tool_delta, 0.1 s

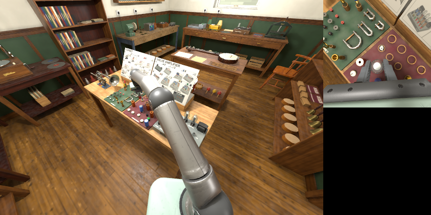R -187 550 716, -11 91 39, 96 0 27, 29. Head 5 46. Camera 718, 0 72 70, 100 0 0

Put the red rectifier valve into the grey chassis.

R487515484492500515492 E499500
